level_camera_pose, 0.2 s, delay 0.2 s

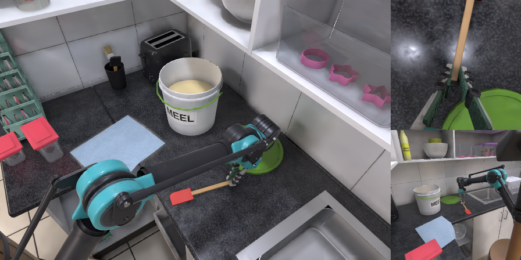R 138 833 522, -30 95 -10, -32 0 95, 15. Camera 1741, 0 73 68, 100 0 0
R534708380470595490468500595015

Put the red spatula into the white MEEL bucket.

R535704380470595490468500595000
